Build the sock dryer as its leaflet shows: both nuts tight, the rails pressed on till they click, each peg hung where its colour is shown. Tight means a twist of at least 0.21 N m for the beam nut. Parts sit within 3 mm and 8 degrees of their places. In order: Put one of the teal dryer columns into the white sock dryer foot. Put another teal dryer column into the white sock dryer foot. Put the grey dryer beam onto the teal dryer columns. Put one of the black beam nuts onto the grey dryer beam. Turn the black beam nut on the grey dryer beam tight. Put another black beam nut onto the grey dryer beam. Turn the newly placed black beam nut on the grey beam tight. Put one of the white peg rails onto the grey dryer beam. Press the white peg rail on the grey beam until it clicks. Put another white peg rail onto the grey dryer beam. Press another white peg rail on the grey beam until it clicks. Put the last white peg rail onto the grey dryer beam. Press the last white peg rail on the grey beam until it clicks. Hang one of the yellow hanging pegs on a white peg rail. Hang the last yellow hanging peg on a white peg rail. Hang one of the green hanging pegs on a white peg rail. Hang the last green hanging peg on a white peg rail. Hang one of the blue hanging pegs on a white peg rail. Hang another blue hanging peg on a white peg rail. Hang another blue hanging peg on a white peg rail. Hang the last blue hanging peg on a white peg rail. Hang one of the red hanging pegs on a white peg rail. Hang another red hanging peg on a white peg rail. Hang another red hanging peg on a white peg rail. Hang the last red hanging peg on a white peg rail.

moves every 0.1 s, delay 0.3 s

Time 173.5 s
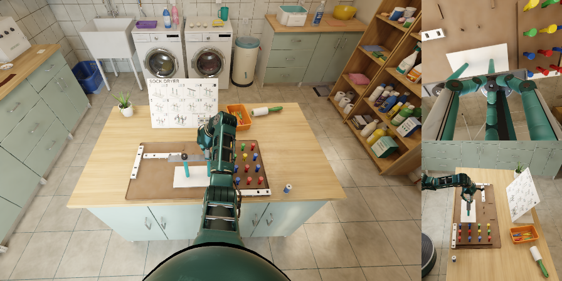C549 R502669378500600500563500422022t500481652i516509652m482510652e508627301 E505549

R499500500500512499500t500499500i501500500m499500500
Rt500499500m499501500
R499500500499491500500t500498500i501501500m498501500
R499500500499469500500t500497500i501501500m498501500
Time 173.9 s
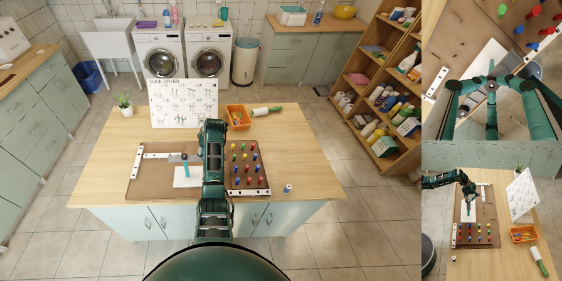C549 R502669378500600501519501402024t500480652i517510652m482511652e505631297 E505549

R500500500500451500500t500495500i505503500m496502500
R500500500500442500500i505503499
R500500501500441500500t500497500i504502500
R500500501500441501500i501501500
